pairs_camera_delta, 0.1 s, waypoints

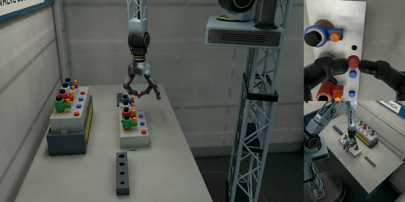R -63 -33 1451, -1 92 39, 99 -3 10, 14, tips 0 -21 158, 30 98 175, 0 16 161, -30 95 176. Base. Camera 684, 1 -92 -39

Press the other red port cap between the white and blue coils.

position x=+2 y=+54 z=+17 rotation rx=+0.4 ry=-0.5 rz=+0.1 grip=-14 thumb thumb_x=+0 thumb_y=+5 thumb_z=-2 index index_x=+0 index_y=+0 index_z=+0 middle middle_x=+0 middle_y=-8 middle_z=-4 ring ring_x=+0 ring_y=+0 ring_z=+0 | base forward=+0 left=+0 turn_left=+0.0
